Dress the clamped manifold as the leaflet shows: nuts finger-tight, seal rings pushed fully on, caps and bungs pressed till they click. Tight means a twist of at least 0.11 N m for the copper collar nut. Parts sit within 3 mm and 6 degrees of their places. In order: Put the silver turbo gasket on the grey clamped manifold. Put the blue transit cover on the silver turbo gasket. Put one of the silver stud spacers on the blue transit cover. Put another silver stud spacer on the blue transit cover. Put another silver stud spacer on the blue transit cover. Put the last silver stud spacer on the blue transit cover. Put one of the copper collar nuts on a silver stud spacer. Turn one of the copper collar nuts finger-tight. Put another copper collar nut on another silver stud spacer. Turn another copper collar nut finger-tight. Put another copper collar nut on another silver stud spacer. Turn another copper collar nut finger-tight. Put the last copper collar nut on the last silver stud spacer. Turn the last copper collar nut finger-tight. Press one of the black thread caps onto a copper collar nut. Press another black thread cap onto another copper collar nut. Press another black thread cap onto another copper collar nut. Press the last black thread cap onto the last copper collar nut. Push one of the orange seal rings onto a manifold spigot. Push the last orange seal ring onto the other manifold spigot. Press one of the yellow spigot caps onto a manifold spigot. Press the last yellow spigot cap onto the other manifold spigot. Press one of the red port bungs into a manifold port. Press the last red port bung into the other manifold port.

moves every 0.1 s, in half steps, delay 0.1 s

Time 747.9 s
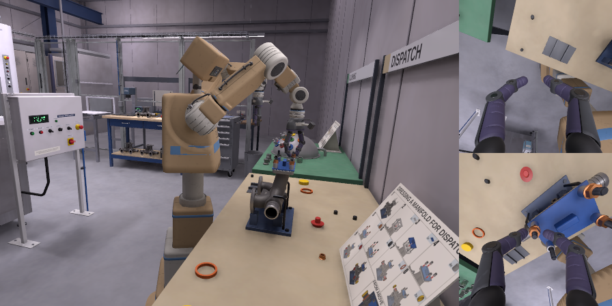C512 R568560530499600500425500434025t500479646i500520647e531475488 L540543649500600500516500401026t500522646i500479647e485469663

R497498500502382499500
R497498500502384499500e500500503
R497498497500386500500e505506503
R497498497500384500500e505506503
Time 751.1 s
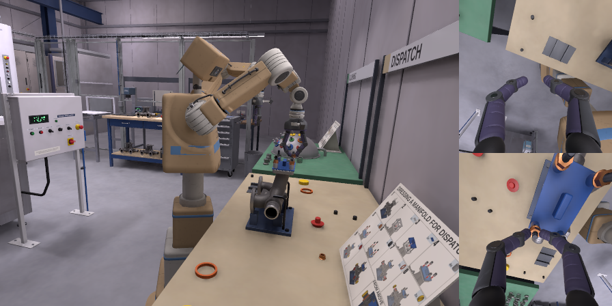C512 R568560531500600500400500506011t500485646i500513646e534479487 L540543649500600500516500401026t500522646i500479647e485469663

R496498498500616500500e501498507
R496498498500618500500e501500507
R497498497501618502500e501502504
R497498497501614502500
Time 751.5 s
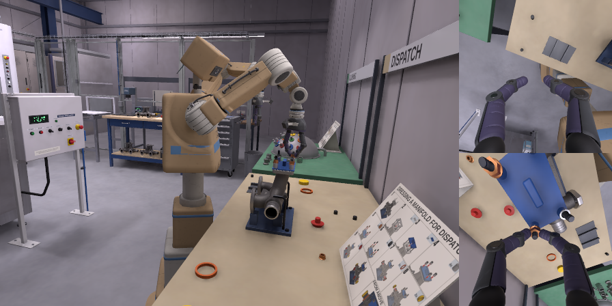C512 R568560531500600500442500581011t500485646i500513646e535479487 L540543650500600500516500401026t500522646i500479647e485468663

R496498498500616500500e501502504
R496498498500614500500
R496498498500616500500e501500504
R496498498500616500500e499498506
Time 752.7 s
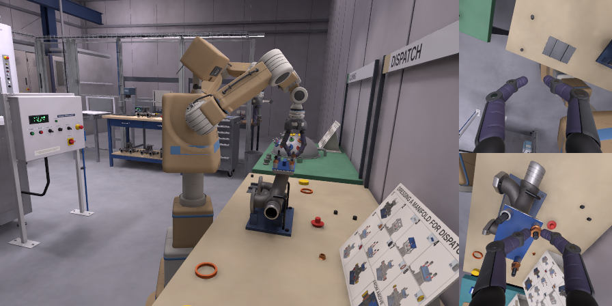C512 R568560530500600500599500516016t500484646i500516647e535480487 L540543650500600500516500401026t500522646i500479647e485468663

Rt500497500
hold
hold
hold
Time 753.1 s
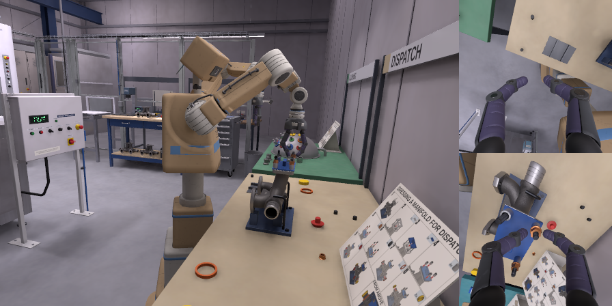C512 R568560531500600500599500516025t500479646i500521646e535480487 L540543650500600500516500401026t500522646i500479647e485468663

R497498497502452499500
R496498498502404499500
R496496498500384500500e486482511
R497496500500384500500
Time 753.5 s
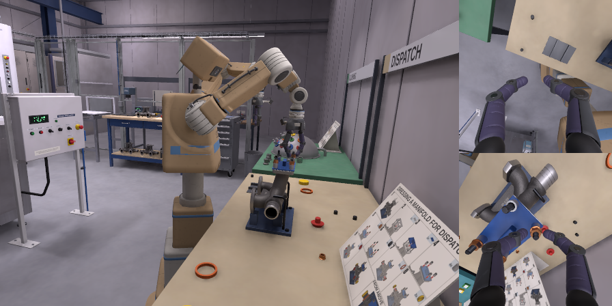C512 R568560531500600500581500559026t500479646i500521646e534479486 L540543649500600500516500401026t500522646i500479647e485468663

R499498498500384500500
R497498497500384500500
R497498497500384500500
R496498498500384500500e499500506
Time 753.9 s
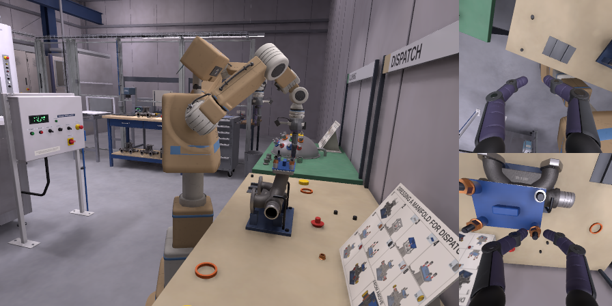C512 R568560531500600500507500600026t500479646i500521646e531475488 L540543650500600500516500401026t500522646i500479647e485468663

R496496498500384500500e506508501
R497498497500384500500
R497498497500384500500e501502504
R497498497500384500500e504504502
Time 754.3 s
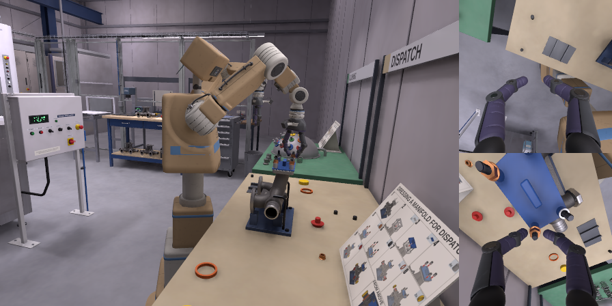C512 R568561530500600500428500569026t500479646i500521646e531475489 L540543649500600500516500401026t500522646i500479647e485469663

R499498498500386500500
R499498498500382500500e501502504
R496496498500384500500
R497498497500382500500e501502502
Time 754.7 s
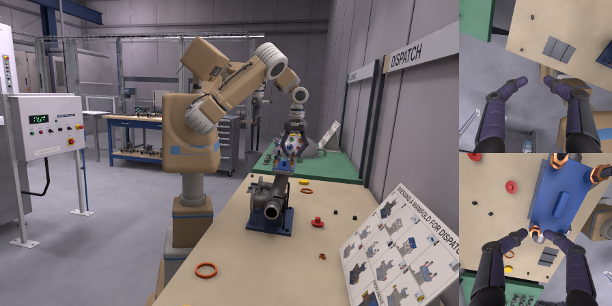C512 R568560531500600500400500490026t500479646i500521646e531474489 L540543650500600500516500401026t500522646i500479647e485469663

R497498497502384499500e506506501
R497498497500384500500e507508499
R497498497500382500500
R499498498500382500500e501500504
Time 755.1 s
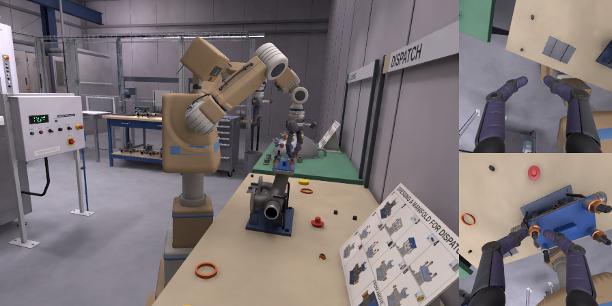C512 R568560530500600500443500418026t500479646i500521646e531475489 L540543649500600500516500401026t500522646i500479647e485469663

R497498500500384500500e503504503
R497498497500386500500
R497498497500382500500e501504502
R499496498500390500500t500504500i500496500
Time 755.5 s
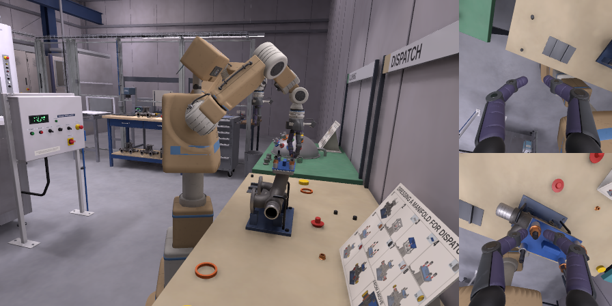C512 R568560530500600499527499404026t500479646i500521646e530474489 L540543650500600500516500401026t500522646i500479647e485469663

R499498498501432502500
Rt500504500
Rt500504500i500496500
R496498498500500500500t500504500i500496500
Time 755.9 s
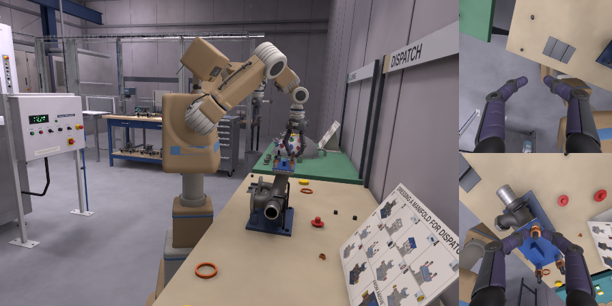C512 R568560531500600500563500423018t500483646i500517646e530474489 L540543650500600500516500401026t500522646i500479647e485469662

Rt500504500
Rt500501500i500499500
R497498497t500505498i500492497
Rt500509496i500485494
Rt500512494i500481491
Ri500482492
Rt500513495i500482492
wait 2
R497498497502548499500
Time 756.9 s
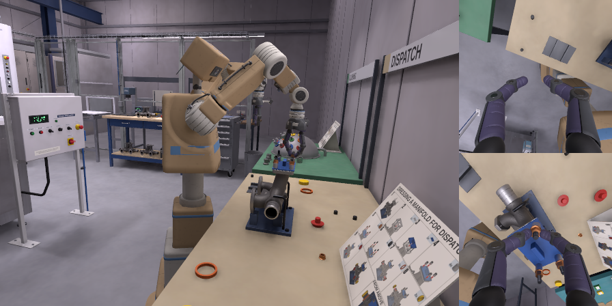C512 R568560531500600500563500423011t500486646i500514646e530474489 L540543650500600500516500401026t500522646i500479647e485469662

R497498497500596500500
R497498497500614500500
R496498498499616498500
R496498498499618498500
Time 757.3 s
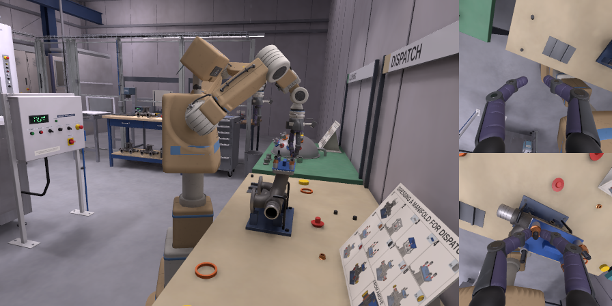C512 R568560531500600500501500400011t500486646i500514646e532477488 L540543650500600500516500401026t500522646i500479647e485469663

R496498498500616500500
R495498497500616500500e507506502
R495498497500616500500e499498506
R496498498500618500500e501502507
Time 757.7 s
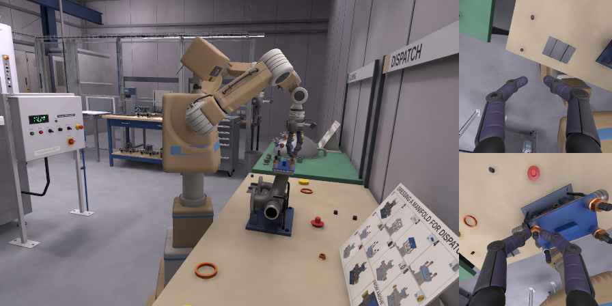C512 R568560531500600500424500435011t500486646i500514646e535480486 L540543650500600500516500401026t500522646i500479647e485468663

R496498498500614500500e501502507
R496498498500614500500e502502506
R496498498500614500500e502502506
R496498498501614502500e502502506
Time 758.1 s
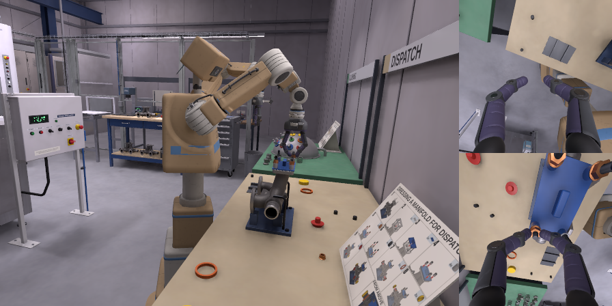C512 R568561531500600500401500515011t500486646i500514646e535479487 L540543649500600500516500401026t500522646i500479647e485468663

R496498498501618502500e502502506
R496498498500614500500e502502506
R496498498500616500500e504504505
R496498498500616500500e502502506
